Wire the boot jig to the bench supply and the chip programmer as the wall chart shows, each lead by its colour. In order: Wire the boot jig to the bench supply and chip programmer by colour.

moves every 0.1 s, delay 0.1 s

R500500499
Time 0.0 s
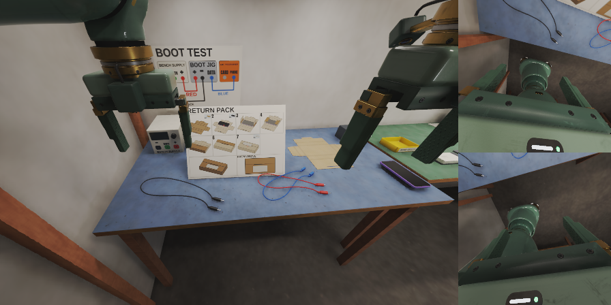C537 R551531291500600501600500508110e614507276 L463538312502600500600498509110e402494274 E494537

L500500499 B501498500
L500499499 B505492500
B510483500
B514475500
B517469500
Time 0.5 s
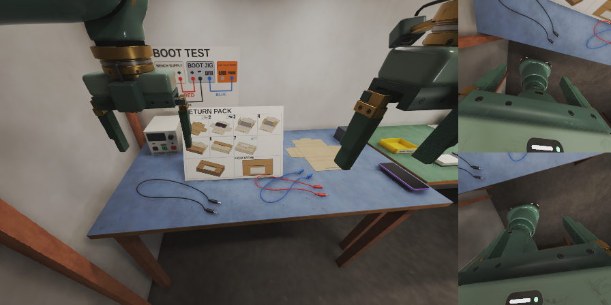C537 R551531291500600501600500508110e613508275 L463538312502600500600498509110e401494274 E494537

R501499500 B520464499
B522461499
B523460500
B523460500
B522462500
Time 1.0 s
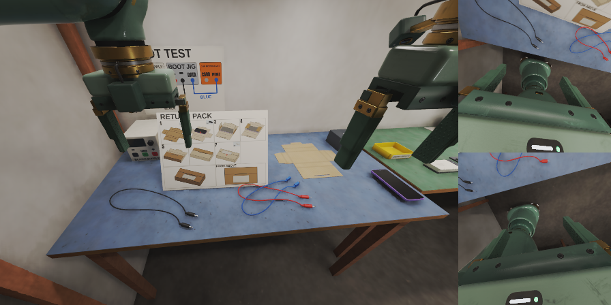C537 R551530291500600501600500508110e614507276 L463538312502600500600498509110e402494274 E494537

B519466500
B515472500
B511480500
B507488500
hold
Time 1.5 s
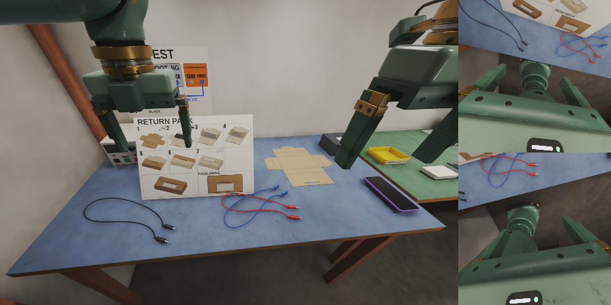C537 R551531291500600501600500508110e613507276 L463538312501600500600499509110e401494274 E494537

hold
hold
hold
hold
hold
